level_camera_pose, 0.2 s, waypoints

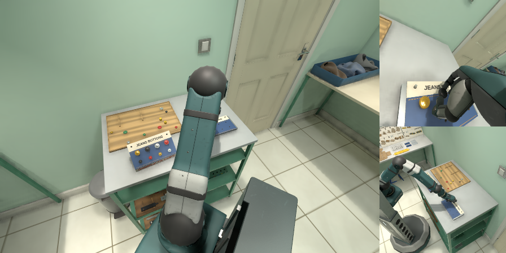R 115 704 707, -7 100 2, 35 1 94, 11, tips 17 28 106, 18 64 107, 6 43 69. Base. Head -60 46. Camera 748, 0 72 70, 100 0 0
R529676427493600502535501594011t500500500i500500500m500500500 B500500500 E500500

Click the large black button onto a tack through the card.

R533679427493600502536500593009t500501500i500497499m500500501
